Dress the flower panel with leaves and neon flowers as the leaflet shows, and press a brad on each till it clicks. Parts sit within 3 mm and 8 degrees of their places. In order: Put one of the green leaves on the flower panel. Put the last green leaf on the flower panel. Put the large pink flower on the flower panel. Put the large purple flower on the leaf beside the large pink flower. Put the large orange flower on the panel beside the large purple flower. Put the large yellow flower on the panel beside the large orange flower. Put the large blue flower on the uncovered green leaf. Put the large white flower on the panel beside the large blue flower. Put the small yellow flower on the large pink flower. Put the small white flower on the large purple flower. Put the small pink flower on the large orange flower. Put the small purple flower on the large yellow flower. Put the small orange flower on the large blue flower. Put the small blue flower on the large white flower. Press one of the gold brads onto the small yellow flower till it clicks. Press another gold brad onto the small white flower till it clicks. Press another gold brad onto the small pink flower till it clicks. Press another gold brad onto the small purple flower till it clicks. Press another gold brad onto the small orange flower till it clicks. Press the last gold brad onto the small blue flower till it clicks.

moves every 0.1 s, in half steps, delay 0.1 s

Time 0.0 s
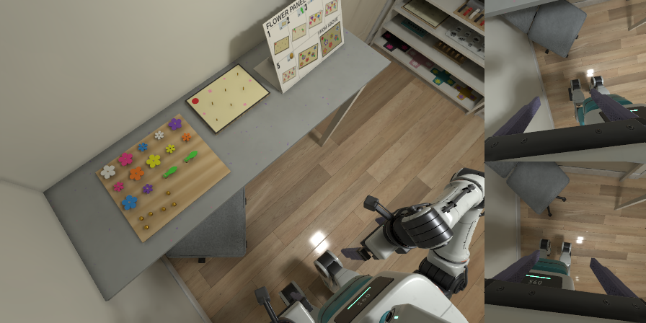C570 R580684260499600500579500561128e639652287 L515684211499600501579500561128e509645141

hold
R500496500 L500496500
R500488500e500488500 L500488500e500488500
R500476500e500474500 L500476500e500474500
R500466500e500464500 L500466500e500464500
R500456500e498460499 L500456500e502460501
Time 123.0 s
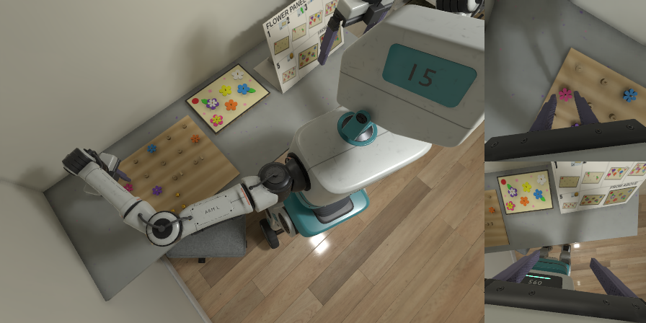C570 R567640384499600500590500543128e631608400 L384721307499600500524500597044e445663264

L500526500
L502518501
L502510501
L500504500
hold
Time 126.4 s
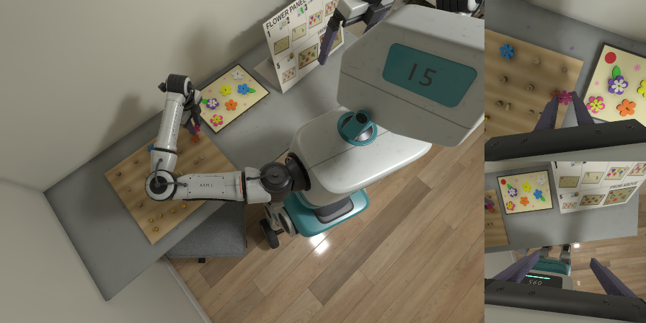C570 R567640384500600500590500543128e631608400 L448718368499600499540501592034e439667293

L575500575501506498500
L574502572500506500500
L574502572500506500500
L575500570502506501500e526498583
L568504565503506499500e526494572
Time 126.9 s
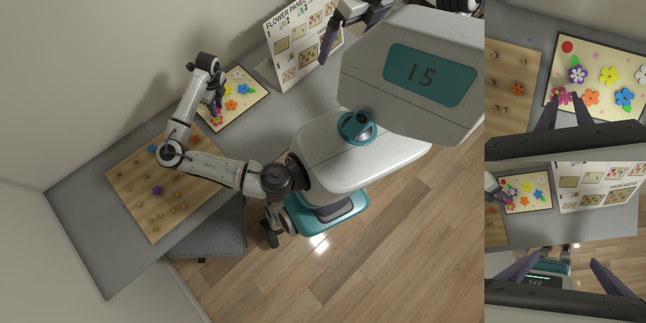C570 R567640384500600500590500543128e631608400 L469718388499600499545501589034e442669317

L557508554503506499500e526498561
L539512536
L523514523502502501500
L511516509
L503510503
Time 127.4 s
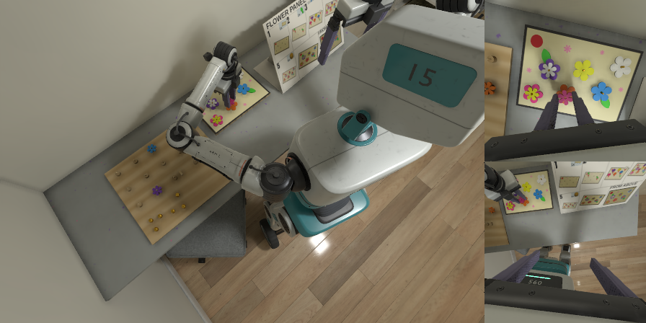C570 R567640384500600500590500543128e631608399 L480721399499600500548500588034e449669332

L500506500
hold
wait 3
L498502499
L498504499
L500506500
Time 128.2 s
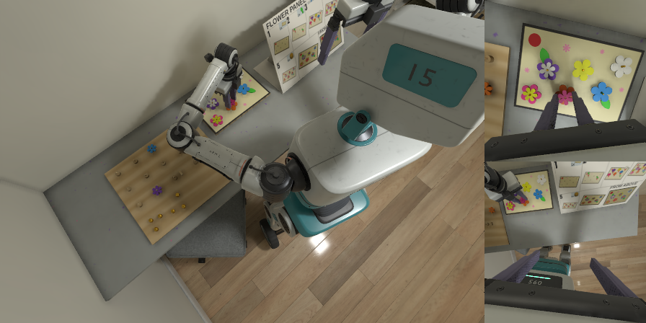C570 R567640384499600500590500543128e631608400 L480723399499600500548500588034e449670332

L502508501
L502508501
L500508500
L500508500
L500508500
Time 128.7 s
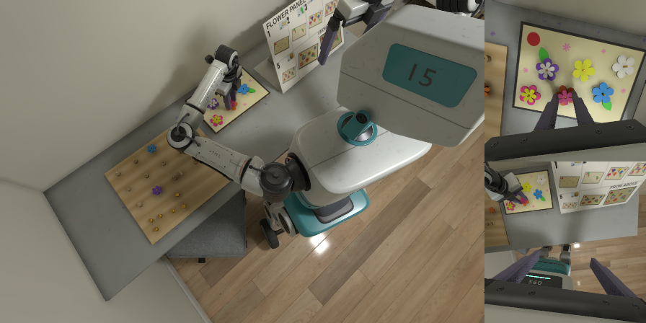C570 R567640384499600500590500543128e631608400 L480724399499600500548500588034e449671332

hold
hold
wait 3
L500502500
L500504500500500500514
L501504498500500500510
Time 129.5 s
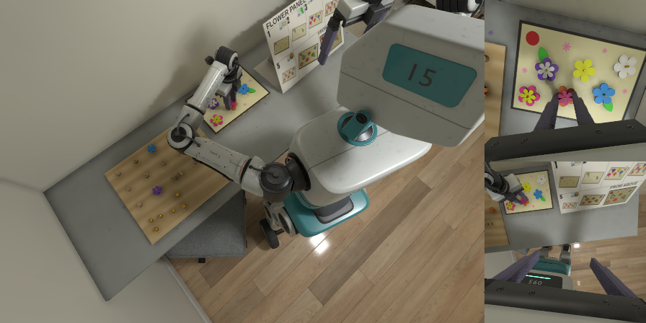C570 R567640384499600500590500543128e631608400 L481726399499600500548500588034e449671332

hold
hold
L500500500
hold
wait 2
L500482500
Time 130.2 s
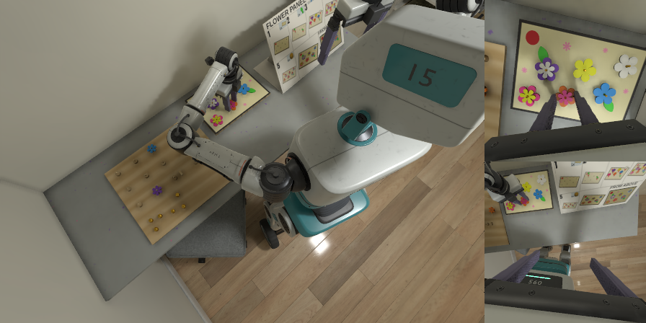C570 R567640384499600500590500543128e631608400 L481726398499600500548500588044e449671331

L497462497
L482456475500498500500
L464464450498496499500e472468447
L449478426499496497500e464470420
L439492413500496500500
